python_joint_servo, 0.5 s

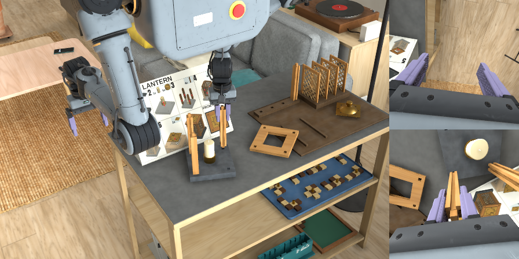R joints 47 45 -109 110 -48 -44 165, 223 -197 996, 0 0 -100, 37 93 0, 25. L joints -27 -2 6 127 4 -100 -10, 274 279 1109, 0 0 -100, 0 100 0, 94. Torso joints 761. Base. Camera -991 533 1966, 72 -36 -59, -48 -87 -5
right.servo_j([0.828, 0.777, -1.899, 1.920, -0.845, -0.759, 2.888])
right.gripper.move(0.025)
left.servo_j([-0.465, -0.036, 0.098, 2.208, 0.069, -1.742, -0.173])
left.gripper.move(0.094)
torso.move(0.761)
base.move(0.000, 0.000, 0.000)

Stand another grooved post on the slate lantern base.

right.servo_j([0.821, 0.774, -1.901, 1.905, -0.827, -0.757, 2.873])
right.gripper.move(0.000)
